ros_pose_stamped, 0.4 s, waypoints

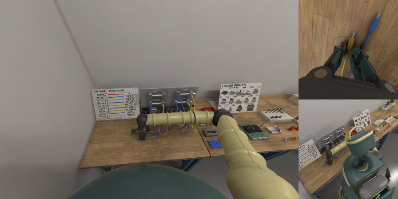R 520 105 21, -1 6 -100, 99 14 0, 24. Head 6 43. Camera 133 8 810, 73 7 -68, 10 -100 0
pose: {position: {x: 0.5198, y: 0.1049, z: 0.0214}, orientation: {x: -0.655, y: -0.755, z: -0.020, w: 0.025}}
gripper: {position: 0.0238}
head: {pan: 0.099, tilt: 0.751}

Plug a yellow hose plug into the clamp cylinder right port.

pose: {position: {x: 0.5202, y: 0.1035, z: 0.0206}, orientation: {x: -0.654, y: -0.756, z: -0.020, w: 0.025}}
gripper: {position: 0.0000}
head: {pan: 0.096, tilt: 0.749}
